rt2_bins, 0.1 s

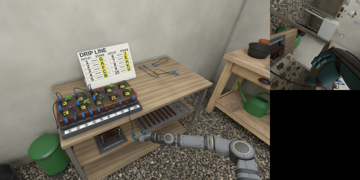R 635 137 764, 92 9 -38, -9 100 0, 31, tips 13 18 104, 18 61 105, 4 61 105. Base. Camera 153 366 1544, 71 -31 -63, -40 -92 0

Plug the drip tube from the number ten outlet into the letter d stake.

0 128 128 119 128 128 128 157 128 128 128 128 128 128 128 128 128 128 128 128
